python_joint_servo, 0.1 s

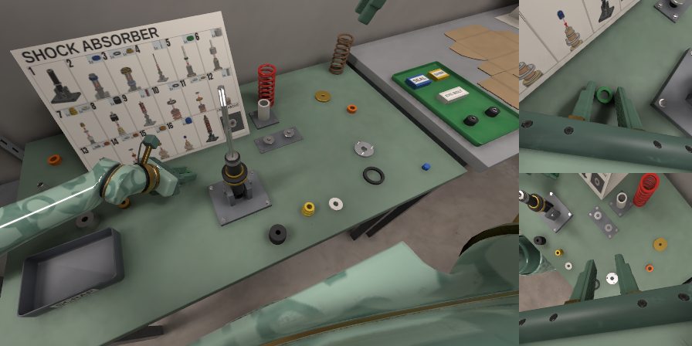R joints 139 65 -114 84 -95 107 -76, 527 -393 359, 15 30 -94, 88 -48 -1, 28. L joints 73 31 -95 89 -128 32 1, 559 25 16, 36 -60 -72, -85 -52 0, 30. Torso joints 263. Camera 162 -27 544, 50 -21 -84, -39 -92 0
right.servo_j([2.424, 1.130, -1.998, 1.467, -1.667, 1.860, -1.334])
right.gripper.move(0.028)
left.servo_j([1.282, 0.539, -1.658, 1.548, -2.243, 0.550, 0.015])
left.gripper.move(0.030)
torso.move(0.263)

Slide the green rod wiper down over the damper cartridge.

left.servo_j([1.281, 0.541, -1.656, 1.552, -2.248, 0.549, 0.018])
left.gripper.move(0.029)
